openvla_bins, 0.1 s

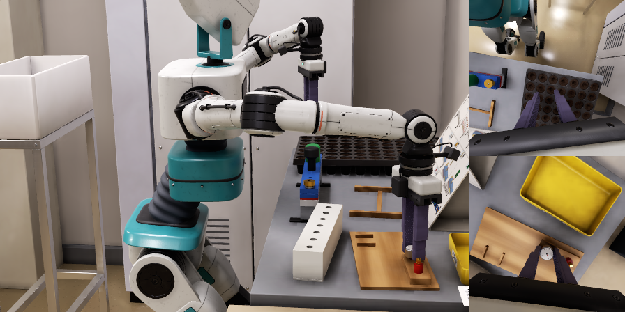R 366 193 1491, 3 97 26, 22 24 -94, 33. L 233 -130 2220, 3 97 26, -17 -25 95, 38. Base. Camera 615, -3 -97 -25

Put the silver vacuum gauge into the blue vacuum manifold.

128 125 127 128 128 128 46 128 128 128 128 128 128 76 128 128 128
